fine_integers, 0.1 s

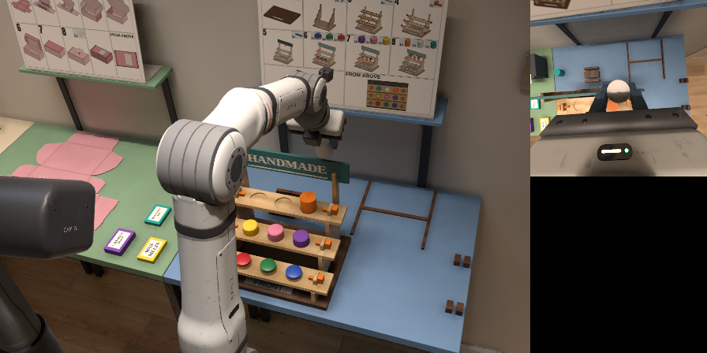R 551 -233 326, 43 -19 -88, -40 -92 0, 37. Base. Camera -417 -141 1090, 75 4 -66, -4 -99 -11
55114,-23332,32619,28912,-6081,7274,3659,0,0,0

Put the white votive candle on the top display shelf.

53575,-18339,31319,28975,-6079,7213,2681,-2,0,-2
